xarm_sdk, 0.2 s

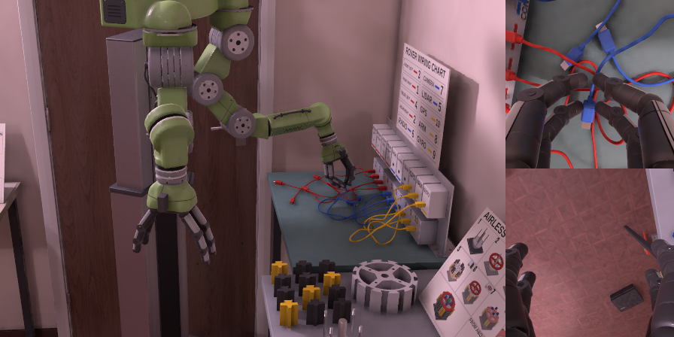R 297 -617 297, 0 0 -100, 100 7 0, 126, tips 18 -74 147, 18 74 147, -18 74 147, -18 -74 147. L 413 422 54, 39 -2 -92, -70 -65 -28, 4, tips 18 10 146, 18 -10 146, -18 -14 148, -18 14 148. Base. Camera 847 -1629 918, -33 87 -37, 93 36 1
right.set_servo_cartesian([296.9, -617.2, 296.9, -179.9, -0.1, 94.0])
right.set_gripper_position(850)
right.move_thumb(18.4, -73.8, 146.7)
right.move_index(18.4, 73.7, 146.7)
right.move_middle(-18.4, 73.7, 146.7)
right.move_ring(-18.4, -73.7, 146.7)
left.set_servo_cartesian([412.9, 421.5, 54.2, -162.8, -15.8, -52.0])
left.set_gripper_position(27)
left.move_thumb(18.4, 9.9, 146.3)
left.move_index(18.4, -10.1, 146.2)
left.move_middle(-18.4, -14.3, 148.0)
left.move_ring(-18.4, 13.6, 147.8)
base.move(0.0, 0.0, 0.0)

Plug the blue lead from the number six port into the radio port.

right.set_servo_cartesian([296.7, -617.2, 297.0, -180.0, -0.1, 94.0])
left.set_servo_cartesian([413.3, 420.9, 57.1, -163.3, -15.6, -53.9])
left.set_gripper_position(30)
left.move_thumb(18.4, 10.1, 146.4)
left.move_index(18.4, -10.5, 146.3)
left.move_middle(-18.4, -3.9, 144.0)
left.move_ring(-18.4, 3.2, 143.9)
base.move(-0.1, 0.0, 0.0)
